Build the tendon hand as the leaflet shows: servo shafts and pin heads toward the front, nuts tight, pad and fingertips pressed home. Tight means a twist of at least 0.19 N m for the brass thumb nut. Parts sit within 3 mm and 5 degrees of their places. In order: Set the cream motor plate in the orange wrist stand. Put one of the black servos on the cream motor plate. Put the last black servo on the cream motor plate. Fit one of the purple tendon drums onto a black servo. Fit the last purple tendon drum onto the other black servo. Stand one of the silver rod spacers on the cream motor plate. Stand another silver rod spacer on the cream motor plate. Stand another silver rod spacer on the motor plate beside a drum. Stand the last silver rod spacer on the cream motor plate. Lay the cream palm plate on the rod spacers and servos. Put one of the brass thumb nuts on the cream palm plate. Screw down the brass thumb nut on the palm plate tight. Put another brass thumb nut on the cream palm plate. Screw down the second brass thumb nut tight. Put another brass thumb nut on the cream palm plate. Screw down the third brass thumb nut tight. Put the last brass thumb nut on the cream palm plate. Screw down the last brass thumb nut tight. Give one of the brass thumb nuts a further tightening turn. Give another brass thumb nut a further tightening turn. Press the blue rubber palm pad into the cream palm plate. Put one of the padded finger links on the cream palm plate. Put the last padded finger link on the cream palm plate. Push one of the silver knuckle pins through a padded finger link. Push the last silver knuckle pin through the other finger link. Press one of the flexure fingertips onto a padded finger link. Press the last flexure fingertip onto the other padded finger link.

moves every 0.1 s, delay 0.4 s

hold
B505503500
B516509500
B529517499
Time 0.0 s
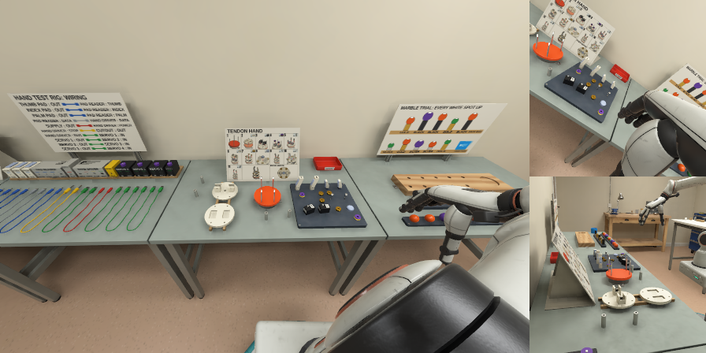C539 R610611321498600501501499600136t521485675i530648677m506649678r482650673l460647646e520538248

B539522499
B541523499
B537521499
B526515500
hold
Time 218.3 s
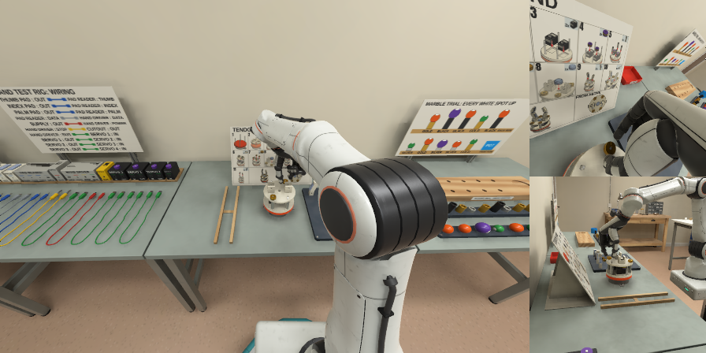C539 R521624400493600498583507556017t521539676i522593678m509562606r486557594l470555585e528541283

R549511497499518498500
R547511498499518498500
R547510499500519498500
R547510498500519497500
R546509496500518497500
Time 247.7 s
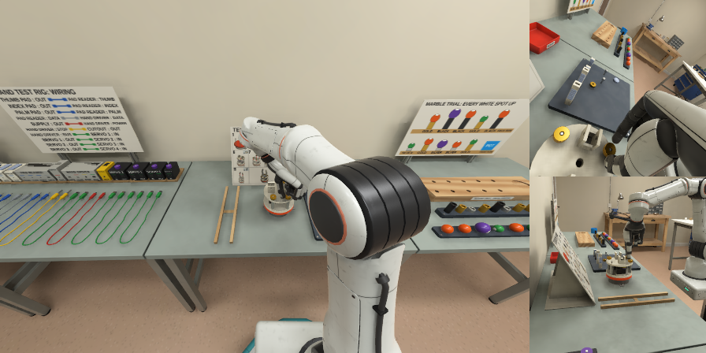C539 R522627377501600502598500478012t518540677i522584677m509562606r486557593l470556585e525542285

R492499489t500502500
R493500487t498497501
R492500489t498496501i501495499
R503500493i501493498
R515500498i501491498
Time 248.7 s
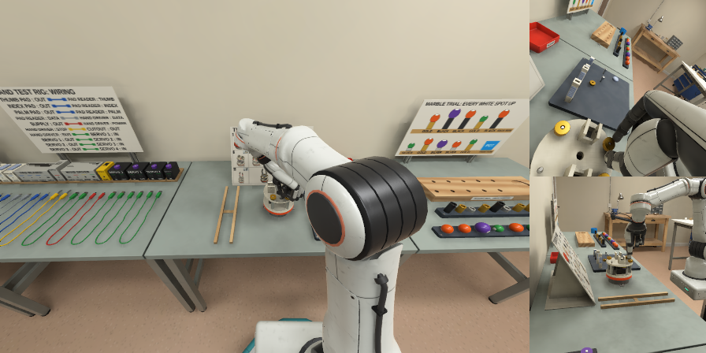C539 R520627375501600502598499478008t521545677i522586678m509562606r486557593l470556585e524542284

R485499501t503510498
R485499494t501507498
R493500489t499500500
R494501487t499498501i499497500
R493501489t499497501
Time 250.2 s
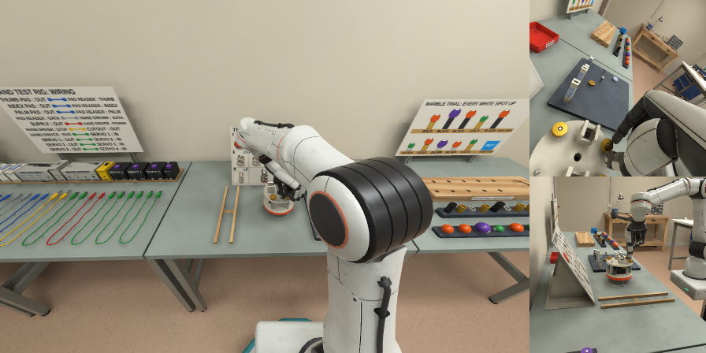C539 R520627374501600502598499478006t522546677i522584678m509562606r486557593l470556585e524542283

R507501508502517505500
R507500511501510503500
R505500511
R498500507t503504499
R492499503t502503499
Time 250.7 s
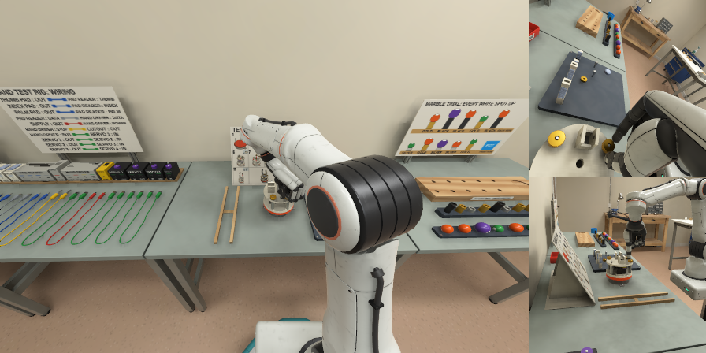C539 R520628376496600505590505458009t519544677i522586678m509562606r486557593l470556585e525544288

R490498499t500501500
R491499496t500499500
R492500493i500493499
R493500492i500490498
R495500490t499500500i500487497
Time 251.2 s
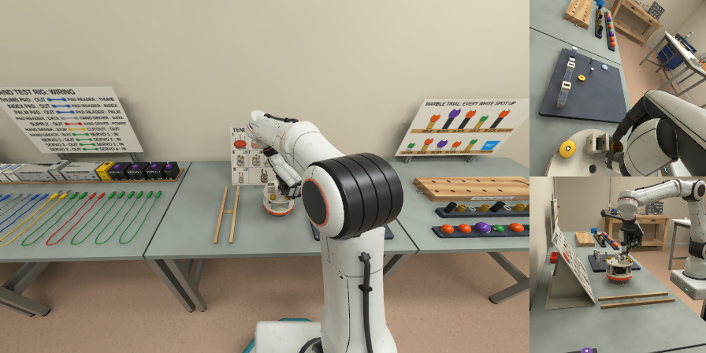C539 R520628380495600505588507452008t522547676i522590679m509562606r486557593l470556585e524545292

R499500490i501485497
R504499492i502485497
R509498496i501488497
R509498502
R508497508
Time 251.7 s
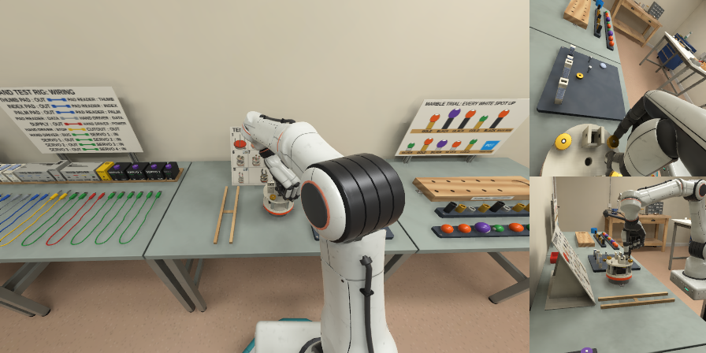C539 R517628377495600505588507453011t522546676i521594679m509562606r486557593l470556585e524544290

R506498511t501501500i500496499
R504499512t503502500i500496499
R498500509
R493500505t502503499i500496498
R490499500t500501500
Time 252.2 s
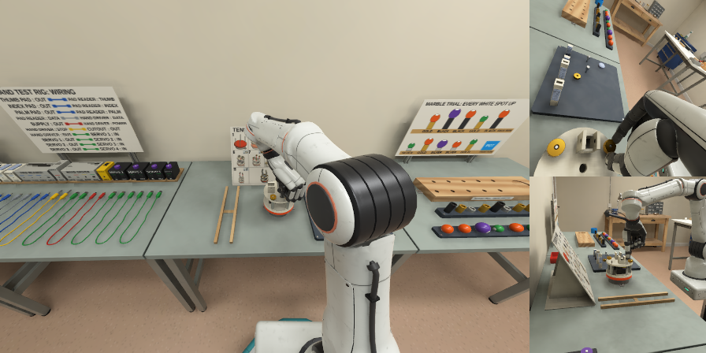C539 R520628376495600505588507452008t519544677i522584678m509562606r486557593l470556585e525544289

R490499496
R490500493
R491500491i501488497
R493500490i502485497
R496500490i502483497
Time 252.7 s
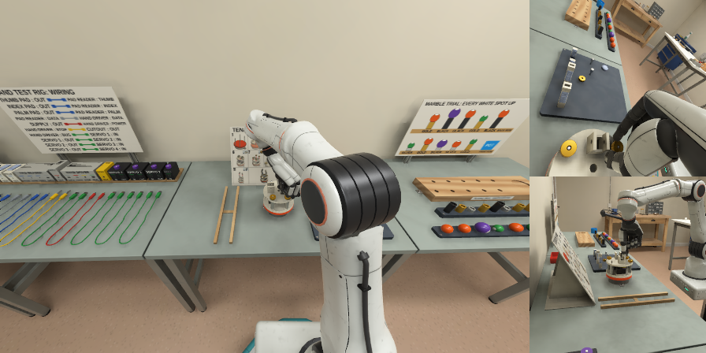C539 R520627380496600505588506453009t522546676i521591679m509562606r486557593l470556585e524545292

R502500491i502483496
R507499494i502485496
R510499502i502488497
R509499509i501492498
R507499512i500494498
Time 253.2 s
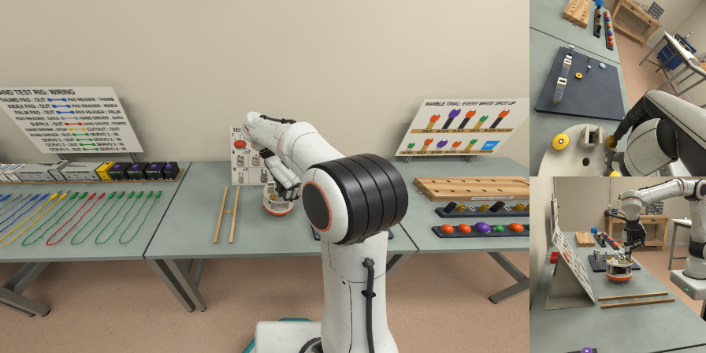C539 R518628376495600505588507453008t522546677i521589679m509562606r486557593l470556585e524544288

R504500512i500494498
R497500509t503504499i500494498
R491500505t502504498i500495498
R489500500t500501499i500495498
R490500496
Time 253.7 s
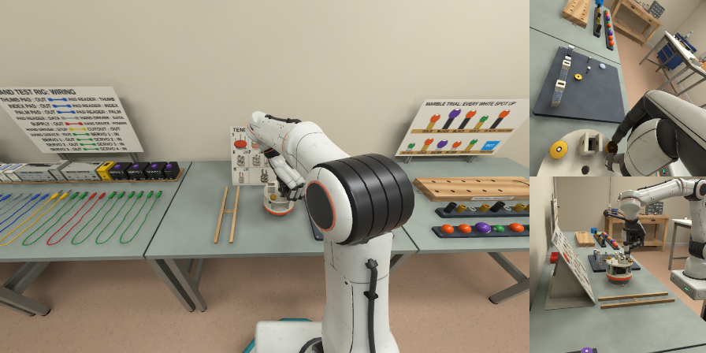C539 R521628378495600505588507452009t519542678i522584678m509562606r486557593l470556585e525545291

R490500493t499499501i501489497
R490500492i502487497
R493500490i502485496
R496500489i502482496
R500500491i502482496
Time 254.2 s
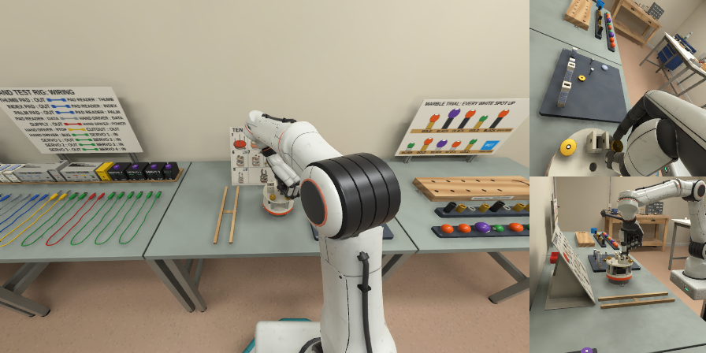C539 R519628380496600505588506453009t522547676i521591679m509562606r486557593l470556585e523545292

R505499495i502485496
R505499498
hold
Ri500494498
Ri500495498
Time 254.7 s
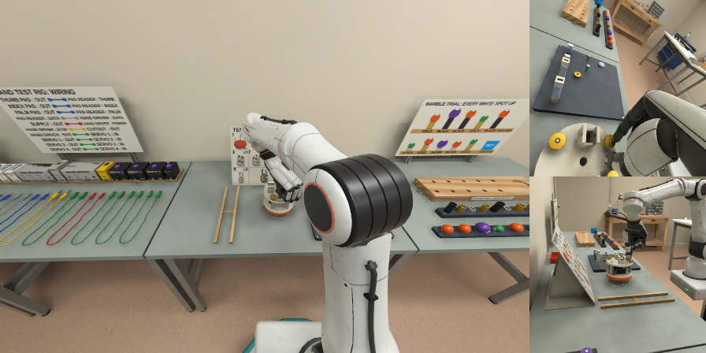C539 R518628375495600506588507452007t521546677i522586678m509562606r486557593l470556585e524544288

R501498501i500496499
R505497505i500497499
R508497510i500498499
R507498512i500498499
R503499512t503503499i500497499
R497499508t503504499i500497499
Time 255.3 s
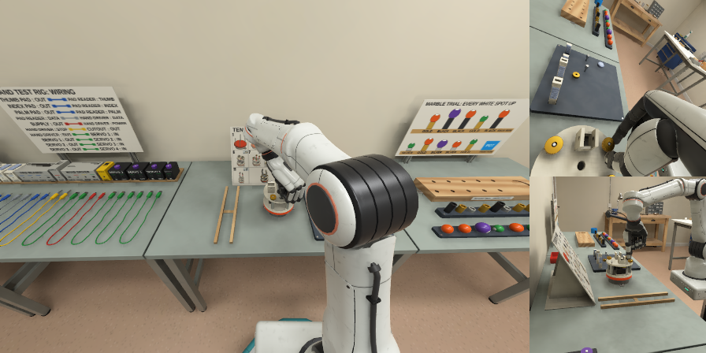C539 R519628375495600505588507452005t521546677i523582677m509562606r486557593l470556585e525543288

R491499504i500498499
R489499500i500497499
R490500496t499500500
R491500493i500490498
R491500490i500488497
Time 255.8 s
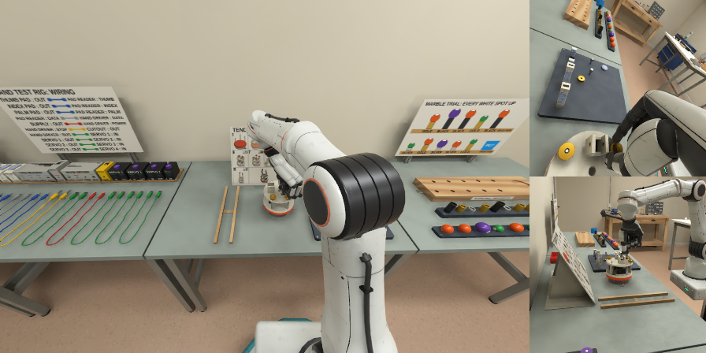C539 R521628380495600505588507452007t521546676i522586678m509562606r486557593l470556585e524545292

R492500488i501486497
R495500488i501483496
R501500492500501501500i502482496
R506500494i502484496
hold
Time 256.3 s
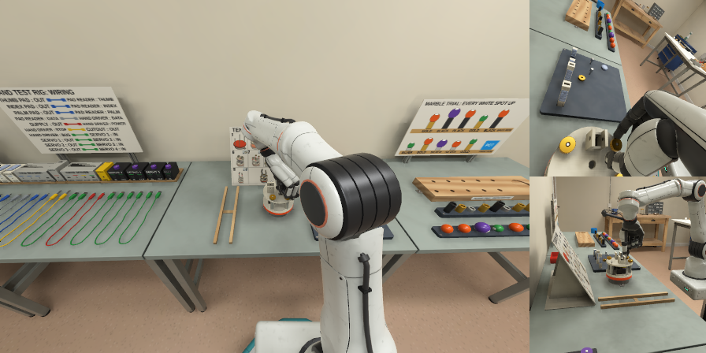C539 R518628379496600506588506453011t521546676i521595679m509562606r486557593l470556585e523545291

hold
R500498500i500493498
Ri500494498
R501498501i500495498
R504498505i500496498
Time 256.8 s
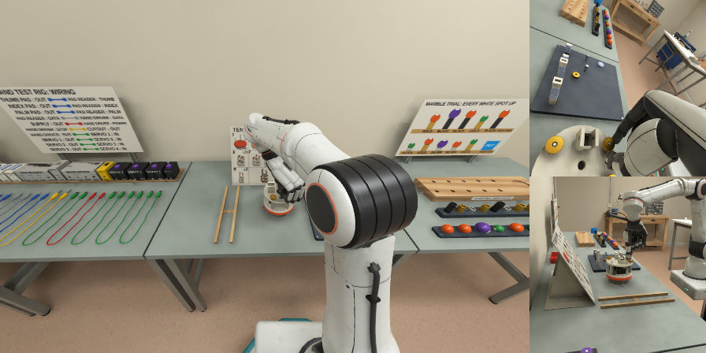C539 R519628375495600505587507452005t521546676i523583677m509562606r486557593l470556585e525543288

R508498509i500497499
R508498511501499500500t501500500i500497499
R504498510i500497499
R495498509t503504500
R487499505i499497499
R485499495i500495499
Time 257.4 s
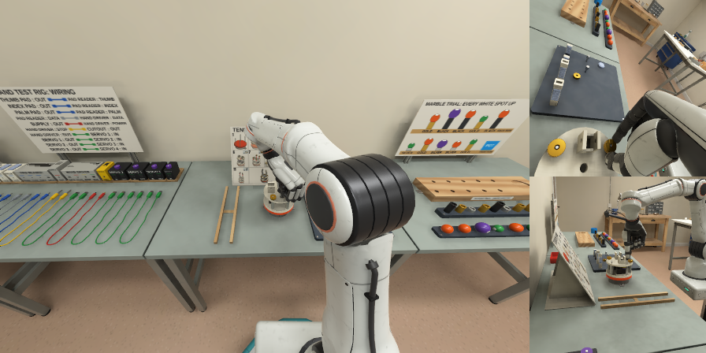C539 R521628377495600505587507452009t519543677i522585677m509562606r486557593l470556585e525544290

R486499486t500499500
R491500484i501486497
R500500489i502484496
R507500495i502485496
R510500498
